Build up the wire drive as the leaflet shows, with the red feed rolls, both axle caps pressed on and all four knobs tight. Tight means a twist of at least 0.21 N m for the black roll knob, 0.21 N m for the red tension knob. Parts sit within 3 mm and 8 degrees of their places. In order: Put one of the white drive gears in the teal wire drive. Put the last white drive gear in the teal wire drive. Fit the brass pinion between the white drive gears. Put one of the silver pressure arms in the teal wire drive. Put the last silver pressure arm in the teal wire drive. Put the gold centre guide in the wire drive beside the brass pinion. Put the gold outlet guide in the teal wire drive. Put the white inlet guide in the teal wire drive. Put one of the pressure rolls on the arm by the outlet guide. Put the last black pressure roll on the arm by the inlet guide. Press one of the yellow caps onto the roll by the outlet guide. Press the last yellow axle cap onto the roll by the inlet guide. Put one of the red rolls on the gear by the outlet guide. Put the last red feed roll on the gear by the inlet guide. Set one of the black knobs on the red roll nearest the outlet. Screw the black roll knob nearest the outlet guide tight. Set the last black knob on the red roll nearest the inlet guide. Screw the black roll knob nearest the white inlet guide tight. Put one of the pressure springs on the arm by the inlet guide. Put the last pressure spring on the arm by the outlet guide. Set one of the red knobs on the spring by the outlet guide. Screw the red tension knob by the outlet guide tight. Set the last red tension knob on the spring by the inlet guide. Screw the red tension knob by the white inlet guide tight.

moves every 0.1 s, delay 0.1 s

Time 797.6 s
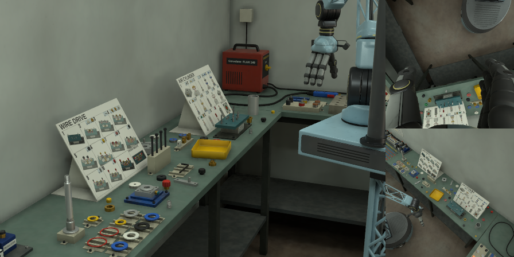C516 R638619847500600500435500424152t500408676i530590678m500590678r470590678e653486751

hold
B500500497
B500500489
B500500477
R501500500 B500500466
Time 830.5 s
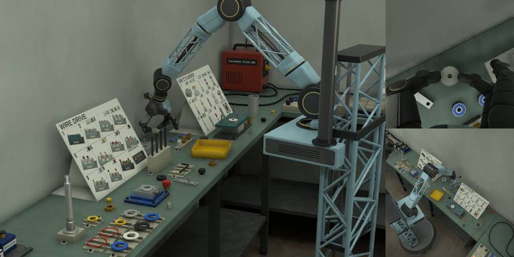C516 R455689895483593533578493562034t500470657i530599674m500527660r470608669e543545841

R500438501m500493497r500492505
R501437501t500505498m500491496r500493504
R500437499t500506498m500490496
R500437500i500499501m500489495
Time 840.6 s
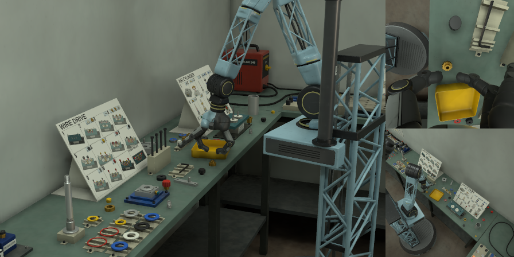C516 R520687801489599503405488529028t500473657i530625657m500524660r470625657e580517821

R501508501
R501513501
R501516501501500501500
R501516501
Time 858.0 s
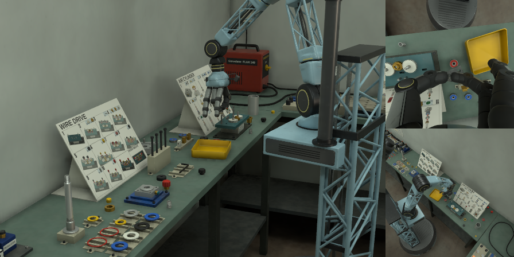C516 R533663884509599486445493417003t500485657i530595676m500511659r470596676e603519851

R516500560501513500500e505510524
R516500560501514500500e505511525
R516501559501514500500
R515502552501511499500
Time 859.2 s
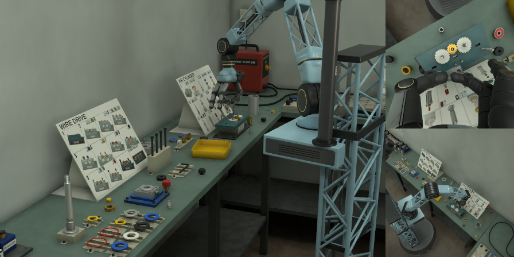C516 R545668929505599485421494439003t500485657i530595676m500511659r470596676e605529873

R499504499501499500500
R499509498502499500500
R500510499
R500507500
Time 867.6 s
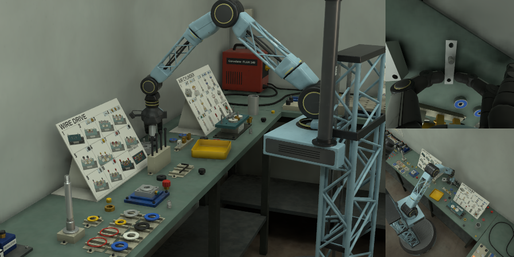C516 R455700870500600506496494600019t500477658i530625657m500519660r470621660e536552841

Rt500499500m500499500
Rt500504497i500497503m500492495r500502498
Rt500509494i500493506m500484490r500498501
Rt500513493i500493506m500479487r500495504
Rt500511494i500492506m500482490r500494505
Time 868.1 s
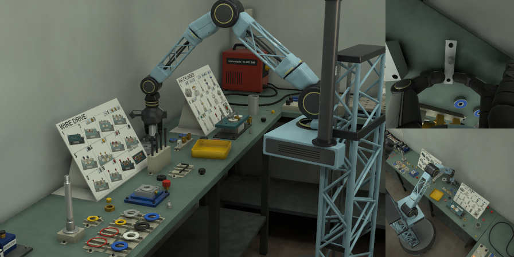C516 R455700870500600506496494600013t500479657i530621661m500515658r470617663e536552841

Rt500513494i500492506m500480490r500495503
Rt500514493i500492506m500480489r500496502
Ri500492505m500479489r500497502
R500500500i500492505r500492505
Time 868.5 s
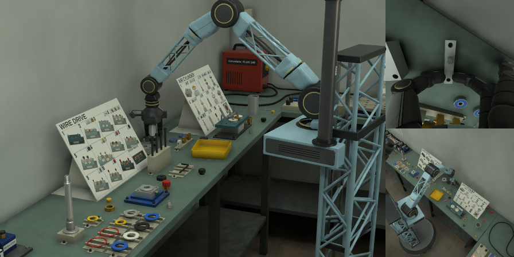C516 R455699870500600506496494600013t500479658i530613667m500515659r470610669e536552841

R500496500i500493504m500479488r500492505
R500490500i500492504r500495503
R501479500r500497502e510489500
R501468500i500494503r500497501e515484499
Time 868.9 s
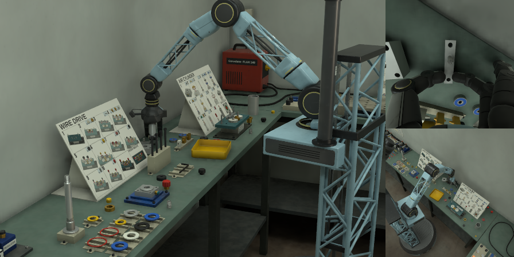C516 R455698870500600506496494600012t500479658i530603672m500515660r470603673e537551841

R500455501i500494503r500498501e519480495
R500446500e522478493
R503444500r500497501e524477493
R508449500500502500500
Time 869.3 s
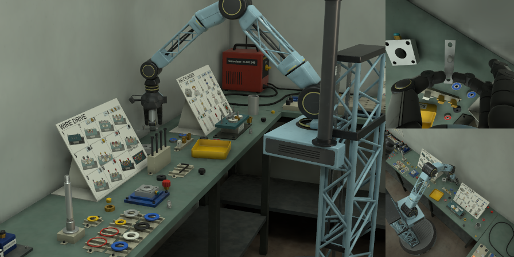C516 R455676871499600506496494600012t500479658i530596676m500515660r470601674e548539838

R521466501500513500500
R535482501499524500500t500514492r500497501
R545493502498529500500
R549498503499530500500
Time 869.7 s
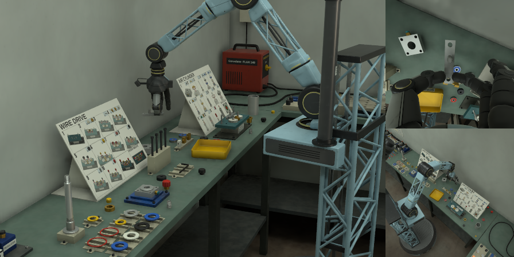C516 R467663871500600506520495598012t500479658i530595676m500515660r470596676e559530833

R551500506499531499500
R550500508499531500500
R550500513499531500500
R550500517499531500500
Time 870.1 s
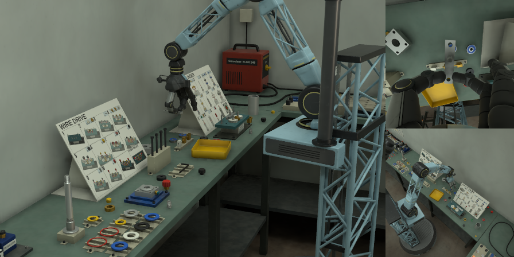C516 R486663873501600504558496581012t500479658i530595676m500515660r470595676e568524829

R549500519499531500500
R549500521499530500500
R549499521499530500500
R548499520500531500500
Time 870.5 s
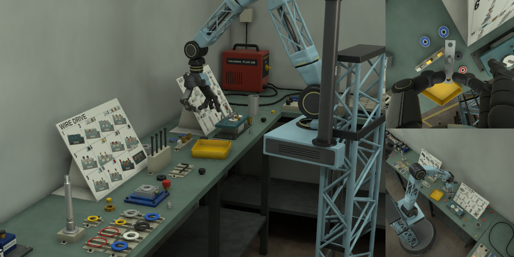C516 R510663882501600501591498541012t500479658i530595676m500515660r470595676e580518828

R543500520500530500500
R536500522500529500500
R527500530500528500500
R520501535500526500500
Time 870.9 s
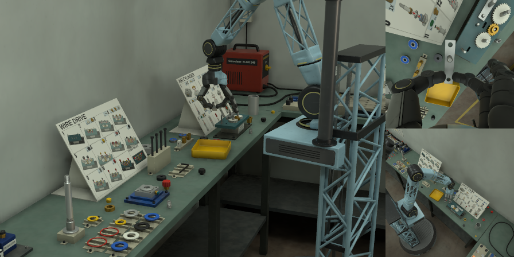C516 R528663892500600500600500496012t500479658i530595676m500515660r470595676e585517829

R517509530500523500500
R514516521501519500500e491506514
R509516510501511500500
R504514503
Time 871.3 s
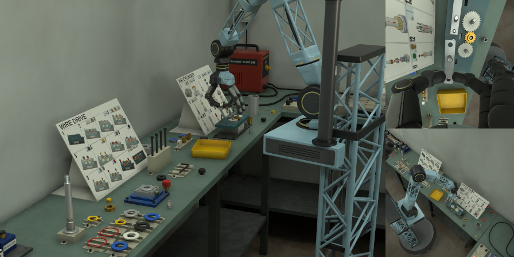C516 R534667903500600500594500466012t500479658i530595676m500515660r470595676e582519833

R501508500
hold
hold
hold
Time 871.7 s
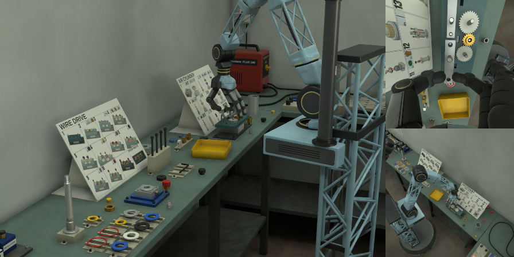C516 R535671904500600500593500463012t500479658i530595676m500515660r470595676e580520835

hold
R500501499503500497500
R499503497505500495500
R498504497504500497500
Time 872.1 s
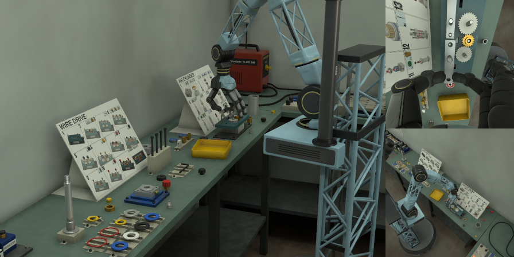C516 R535671903503600504593498463012t500479658i530595676m500515660r470595676e578520833

R500505499
R501504501
hold
hold
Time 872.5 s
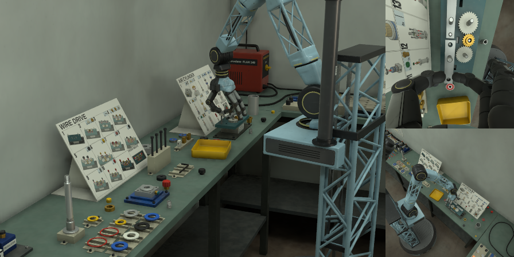C516 R535673903504600505593498463012t500479658i530595676m500515660r470595676e577521833

hold
hold
hold
R500503500
R500507500
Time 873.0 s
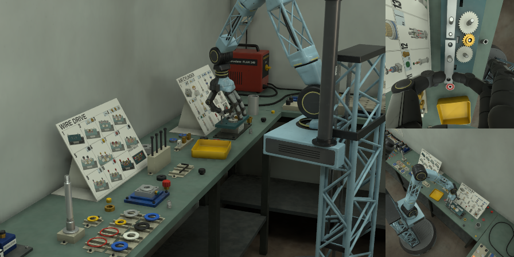C516 R535673903504600505593498463012t500479658i530595676m500515660r470595676e577521833

R500511500500501499500
R501512500
R500512500
R500510500
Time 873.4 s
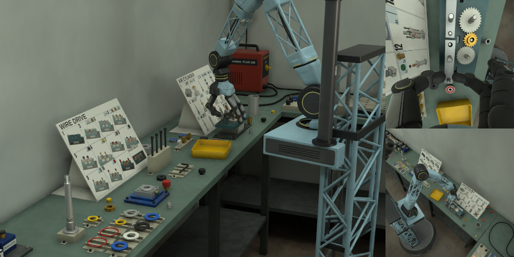C516 R535679903505600505592497462012t500479658i530595676m500515660r470595676e573523835

R500507500
R500505500
R500503500
hold
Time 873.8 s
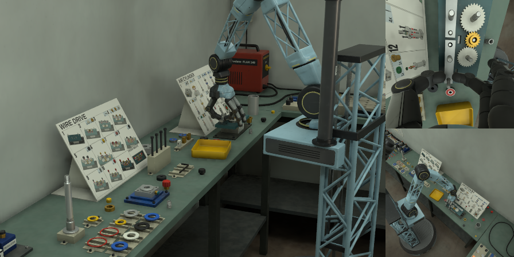C516 R535681903505600505593497462012t500479658i530595676m500515660r470595676e572524836

hold
R500502500
R500504500
R500504500
R500504500t500511494m500484492
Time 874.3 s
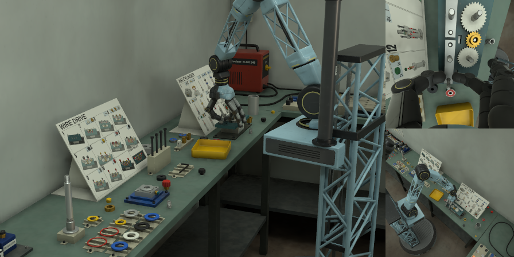C516 R535682903505600505593497462012t500479658i530595676m500515660r470595676e571524837

Rt500504498m500494497
Rt500499500m500500499
Rm500501500
Rt500498500
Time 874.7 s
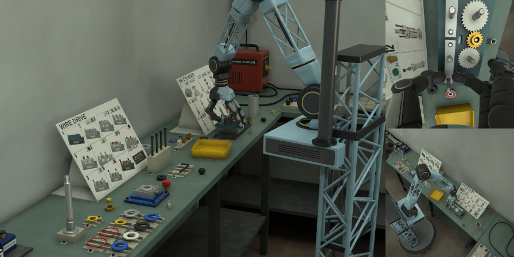C516 R535683903505600505593497462013t500479658i530595676m500515660r470595676e570525837

Rm500502500
Rt500497500m500503500
Rt500499500i500502499r500502499
R500499500t500501500i500515492m500503500r500515492
R500493500i500517491r500520489
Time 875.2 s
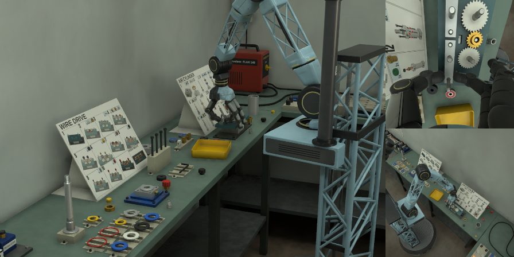C516 R535683903505600505593497462018t500477658i530596676m500518660r470596675e570525837

R500486500t500500501i500516490m500502500r500520488
R500478499t500499500i500514490m500502500r500515489
R501472499500499500500i500512491r500509492
R503472496500497500500i500510492
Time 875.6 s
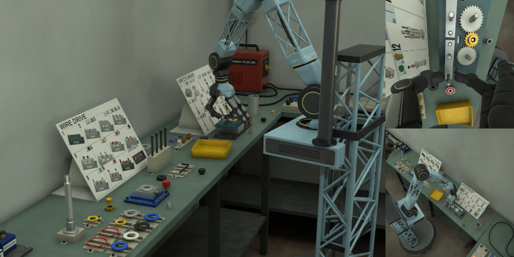C516 R535678903505600505593498462019t500478658i530614666m500520660r470618663e574522834

R504476491500492500500r500505496
R505486486500482499500i500503497r500508493
R506494482499473499500
R505498480499469499500r500504496
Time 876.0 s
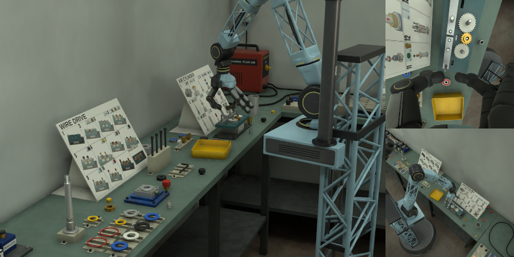C516 R536667899504600506597498476021t500477658i530624658m500521660r470621660e583517829

R502500478499468500500
R497500479499468500500
R493500481499469499500
R488500483499469499500
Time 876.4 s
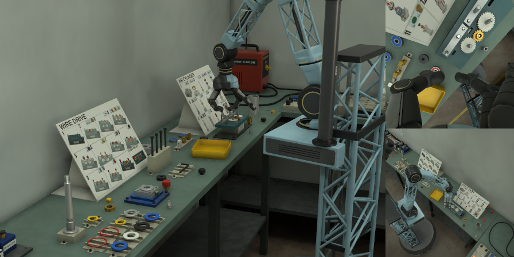C516 R537667889501600507595497531021t500477658i530625657m500521660r470625657e591514826

R484500483499468499500
R482500484499468499500
R481500484500469500500
R480500485500469500500
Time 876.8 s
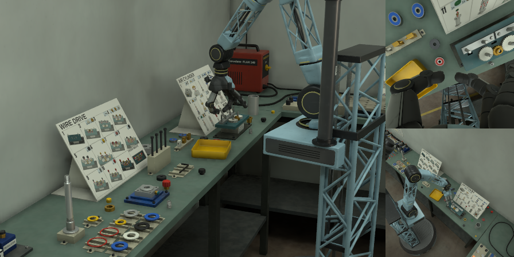C516 R531667883500600506573496568021t500477658i530625657m500521660r470625657e591514826

R480500484499469499500
R480500484499469499500
R481500485500468500500
R480499486500468500500
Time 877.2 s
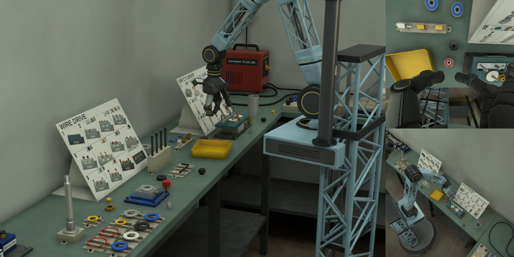C516 R522667876499600505533495594021t500477658i530625657m500521660r470625657e589515826

R478500487500469500500
R477500489500469500500
R478500491500469499500
R478500494500469500500
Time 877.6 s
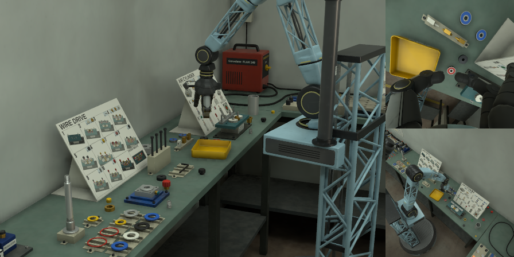C516 R511667869497600505479495598021t500477658i530625657m500521660r470625657e585516828

R477500496500469500500
R477499497501469500500e493506513
R476500497501468500500
R477501498501468500500
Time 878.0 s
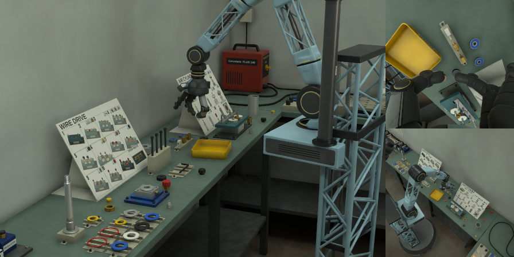C516 R501667867496600504436494576021t500477658i530625657m500521660r470625657e582519833

R478503499500470500500
R480508499500475500500
R484514499500481500500
R490523499500490501500
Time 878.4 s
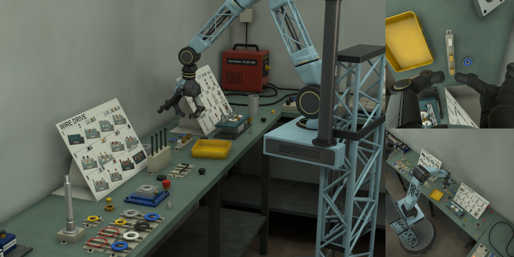C516 R492669867495600502411495546021t500477658i530625657m500521660r470625656e577522838

R497531500
R500527500
R500518500
R500508500
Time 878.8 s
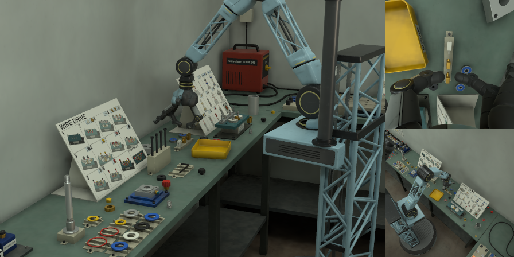C516 R490680867495600502408494538021t500477658i530625657m500521660r470625656e570527843

hold
hold
hold
hold
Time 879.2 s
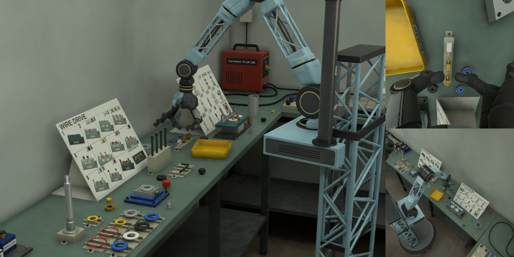C516 R490682867494600502408494538021t500477658i530625657m500521660r470625656e569528844

R501504500
R501508500500499500500
R500514500
R501517501
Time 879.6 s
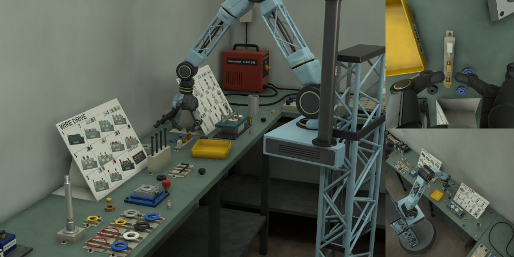C516 R490686867494600502407494537021t500477658i530625657m500521660r470625656e567529845

R501516501
R501514500
R500512499
R500509500
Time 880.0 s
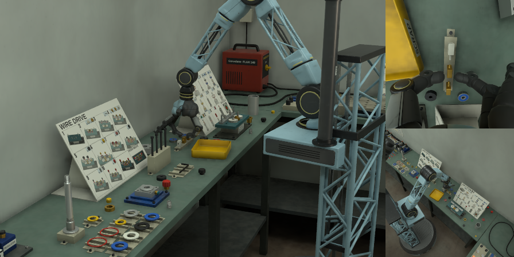C516 R490692867494600502407494537021t500477658i530625657m500521660r470625656e564531846

R500504500
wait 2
Rt500502500m500498500
Rt500505500m500495500
hold
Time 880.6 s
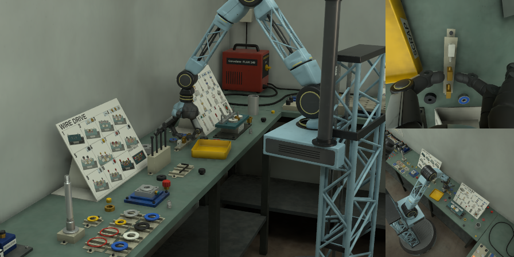C516 R490693867494600502407494537020t500477658i530625657m500521660r470625656e563532847

Rt500504500m500495500
Rt500503500m500495500
Rt500503500m500495500
Rt500499500m500499500
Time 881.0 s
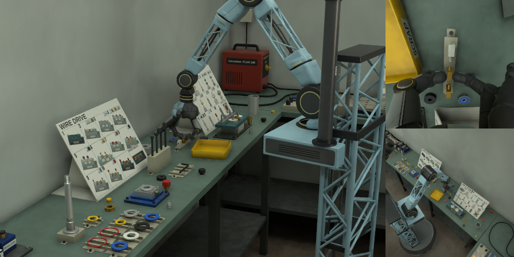C516 R490693867494600502407494537010t500482658i530625657m500515660r470625656e563532847

Rt500502498i500497502m500495497r500497503
Rt500505497i500493506m500490494r500493506
Rt500507495i500493506m500487492r500493506
Rt500507496i500492506m500489493r500492506
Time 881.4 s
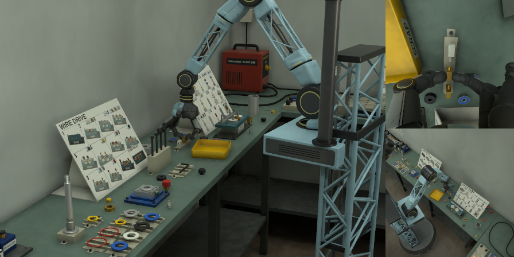C516 R490693867494600502407494537007t500482657i530621660m500513659r470621660e563532847

Rt500508496i500492506m500488494r500492506
Ri500492506r500492506
Ri500492505r500492505
Ri500492505r500492505
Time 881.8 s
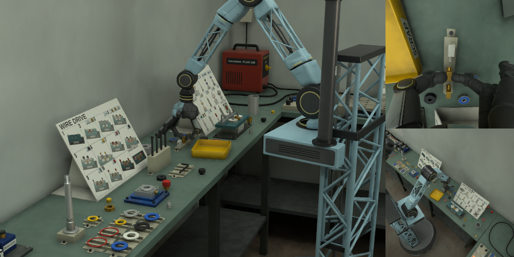C516 R490693867494600502407494537006t500483657i530611667m500513659r470612667e563532847

R500499500i500492505r500492505
R500495500i500492505r500492505
R501490501i500492504r500492505
R505484505
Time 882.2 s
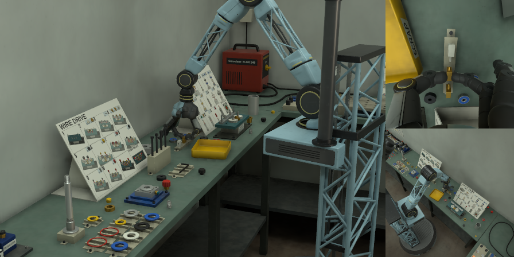C516 R490692867494600502407494537006t500483657i530602673m500513659r470602673e564531846

R510479509i500496502
R518472516i500497501r500499500
R524465522
R529461525500500499500
